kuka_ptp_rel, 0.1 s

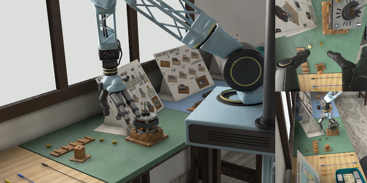R joints -20 49 -48 112 53 45 141, 639 -179 940, 0 0 -100, -93 37 0, 54, tips 0 -48 176, 30 124 157, 0 30 178, -30 125 157. Torso joints 579. Base. Camera -184 1257 1524, 42 -86 -29, -90 -42 -6

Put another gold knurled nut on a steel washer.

PTP_REL {A1 0.28, A2 0.70, A3 0.83, A4 -0.06, A5 0.90, A6 -0.78, A7 -0.20}
GRIP(40.0)
SET_thumb({thumb_x 0.0, thumb_y 3.5, thumb_z 0.0})
